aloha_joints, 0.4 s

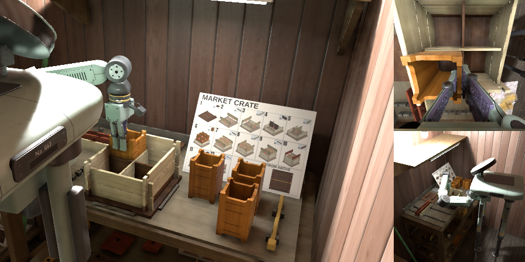R joints -57 110 59 125 56 102 22, 537 -70 164, 0 0 -100, -99 16 0, 7. Torso joints 602. Base. Camera -379 -470 663, 90 15 -41, 19 -98 6
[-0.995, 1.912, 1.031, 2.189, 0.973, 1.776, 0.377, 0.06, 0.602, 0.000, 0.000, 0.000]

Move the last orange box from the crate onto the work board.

[-0.991, 1.928, 1.004, 2.160, 0.950, 1.797, 0.382, 0.00, 0.602, 0.000, 0.000, 0.000]
